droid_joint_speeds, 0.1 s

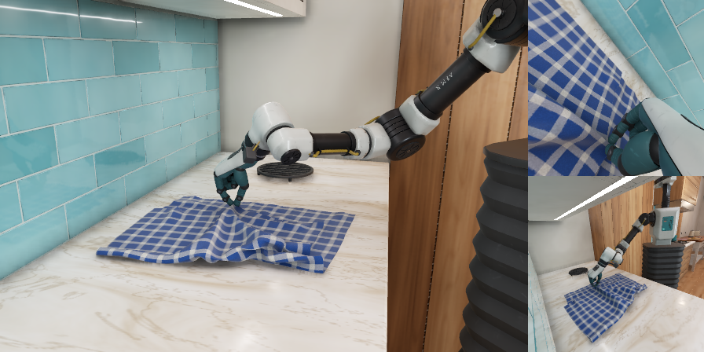R joints 4 41 92 5 -80 46, 404 -565 36, -18 -16 -97, 67 -74 0, 0, tips 17 40 123, 18 55 124, 7 45 63, -11 43 56, -22 42 51. Torso joints 459. Camera 825 321 376, -47 -84 -27, -87 49 0

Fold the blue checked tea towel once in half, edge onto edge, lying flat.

[-0.13, 0.15, 0.03, 0.14, -0.03, 0.18, 1.00, 0.000, 0.000, 0.000, 0.000, 0.000, 0.000, 0.000, 0.000, 0.000, 0.000, 0.000, 0.000, 0.000, 0.000, 0.000, 0.000]
